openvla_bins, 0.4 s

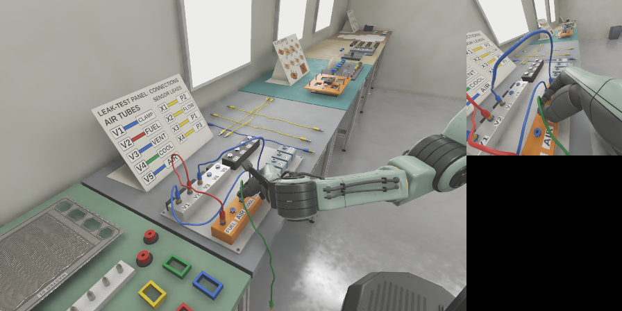R 30 97 720, -59 40 70, 52 -47 72, 0, tips 18 44 148, 21 69 150, 8 54 76, -13 52 67. Base. Camera 1410, -2 -84 -55

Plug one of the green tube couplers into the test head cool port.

128 125 126 128 128 128 0 128 128 128 128 128 128 128 128 128 128 128 128 128 128 128
